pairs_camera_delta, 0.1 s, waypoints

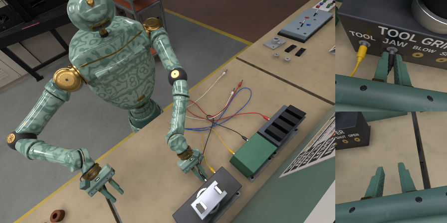R -204 338 601, 65 74 16, -69 66 -30, 28. L 157 293 671, 59 80 8, -77 59 -23, 12. Base. Camera 1596, -17 -54 -82

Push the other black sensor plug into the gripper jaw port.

R: position x=+1 y=+1 z=+1 | L: position x=+7 y=+6 z=-6 rotation rx=-0.6 ry=+0.6 rz=-0.2 grip=-12 | base forward=+0 left=+0 turn_left=+0.0
